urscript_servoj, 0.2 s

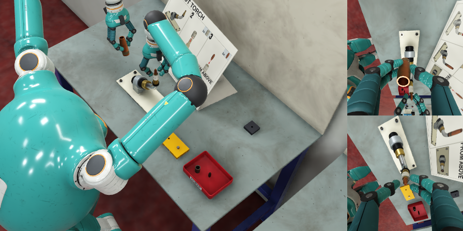R joints 138 32 -85 85 116 -87 96, 444 75 1016, -1 0 -100, 97 -26 -1, 20, tips 0 -19 146, 12 18 147, -12 18 147. L joints 131 96 -87 119 -57 82 50, 414 243 1026, 0 -26 -97, 100 0 0, 13, tips 0 16 145, 12 -12 146, -12 -16 146. Torso joints 403. Base. Camera -132 -826 2233, 35 47 -81, 82 -57 2
servoj([2.4022, 0.5634, -1.4797, 1.4855, 2.0262, -1.5237, 1.6704]) # right
rq_move(215) # right
set_thumb([0.000, -0.019, 0.146]) # right
set_index([0.012, 0.018, 0.147]) # right
set_middle([-0.012, 0.018, 0.147]) # right
servoj([2.2777, 1.6784, -1.5254, 2.0683, -1.0001, 1.4351, 0.8662]) # left
rq_move(228) # left
set_thumb([0.000, 0.016, 0.145]) # left
set_index([0.012, -0.012, 0.146]) # left
set_middle([-0.012, -0.016, 0.146]) # left
set_torso([0.403])
set_base([0.000, 0.000, 0.0000])

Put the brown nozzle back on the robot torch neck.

servoj([2.4024, 0.5634, -1.4788, 1.4865, 2.0244, -1.5227, 1.6683]) # right
rq_move(219) # right
set_thumb([0.000, -0.017, 0.146]) # right
set_index([0.012, 0.017, 0.147]) # right
set_middle([-0.012, 0.017, 0.147]) # right
rq_move(255) # left
set_thumb([0.000, -0.014, 0.127]) # left
set_index([0.012, 0.009, 0.136]) # left
set_middle([-0.012, 0.012, 0.132]) # left
